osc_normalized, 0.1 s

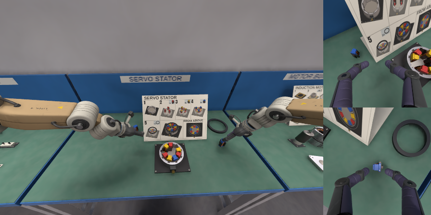R 499 -396 89, 29 19 -94, 54 -84 0, 37, tips 0 -27 146, 0 26 147. L 506 118 152, 57 -33 -75, -50 -87 0, 38, tips 0 27 146, 0 -27 147. Base. Head -1 37. Camera 107 -3 612, 80 -2 -60, -2 -100 0

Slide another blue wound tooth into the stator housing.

[0.010, 0.013, -0.065, 0.000, 0.000, 0.000, 0.41, 0.000, 0.000, 0.000, 0.000, 0.000, 0.000, 0.000, 0.000, 0.000, 0.000, 0.000, 0.000, 0.40, 0.000, 0.000, 0.000, 0.000, 0.000, 0.000, 0.000, 0.000, 0.000, 0.000, 0.000]
